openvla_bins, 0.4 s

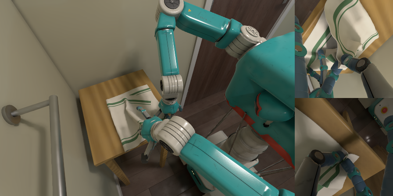R 93 85 685, 4 62 78, 44 69 -57, 0, tips 0 -9 122, 75 0 122, 0 4 118, -75 0 122. L -10 110 541, -36 11 93, -89 28 -37, 0, tips 0 4 124, 81 0 120, 0 -10 124, -75 0 122. Camera 1383, -3 -62 -78

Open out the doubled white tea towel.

126 101 108 130 110 127 0 128 128 128 128 128 128 128 128 128 128 128 128 126 115 105 102 124 162 0 128 128 128 128 128 128 128 128 128 128 128 128
